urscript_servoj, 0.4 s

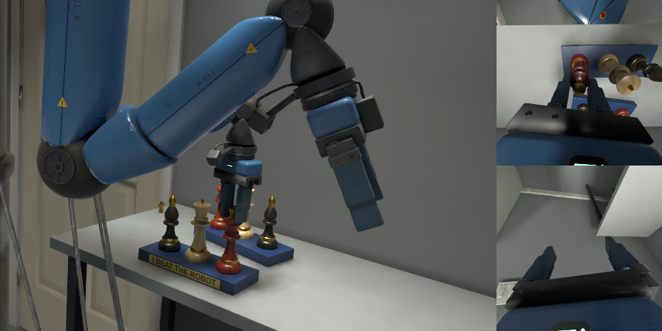R joints 26 -10 144 0 -107 4, 375 -358 328, 41 -20 -89, 49 87 3, 94. L joints -15 -11 116 0 -105 46, 354 141 156, 0 0 -100, -51 86 0, 34. Torso joints 831. Base. Camera 86 -852 467, 27 94 -19, 96 -26 10
servoj([0.4487, -0.1785, 2.5211, -0.0012, -1.8659, 0.0702]) # right
rq_move(0) # right
servoj([-0.2660, -0.1895, 2.0258, -0.0022, -1.8374, 0.8050]) # left
rq_move(162) # left
set_torso([0.831])
set_base([0.000, 0.000, 0.0000])

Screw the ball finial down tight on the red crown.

servoj([-0.2660, -0.1889, 2.0244, -0.0022, -1.8369, 0.8050]) # left
rq_move(254) # left
set_base([0.000, 0.000, -0.0003])
